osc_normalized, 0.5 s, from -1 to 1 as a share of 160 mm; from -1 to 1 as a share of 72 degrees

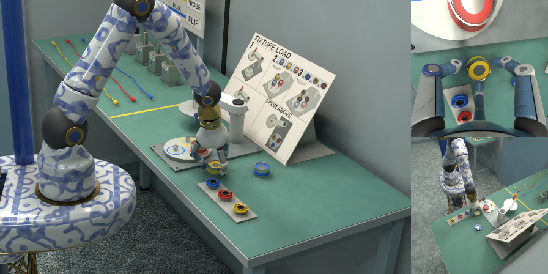R 465 191 28, 17 20 -97, 97 -22 12, 54, tips 0 -35 147, 30 18 147, -30 18 147. Base. Camera 164 -1487 973, 14 88 -45, 99 -13 4

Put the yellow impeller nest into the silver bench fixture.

[0.000, 0.001, -0.037, -0.004, 0.002, 0.001, 0.61, 0.000, 0.094, -0.038, -0.122, -0.070, -0.050, 0.117, -0.070, -0.051, 0.000, 0.000, 0.000]
